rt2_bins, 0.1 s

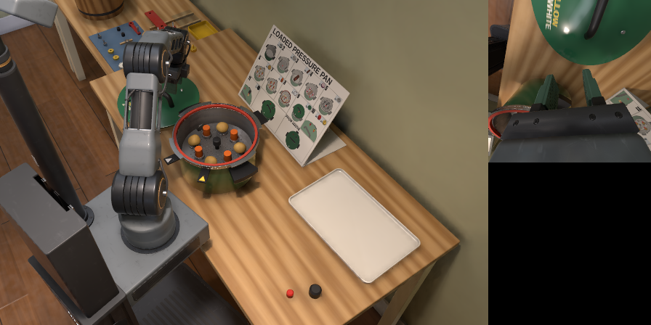R 464 360 179, -8 12 -99, 87 49 -1, 42. Base. Camera -262 -660 1254, 46 44 -77, 69 -73 0

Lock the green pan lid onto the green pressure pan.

0 131 150 123 131 128 111 140 128 128 128
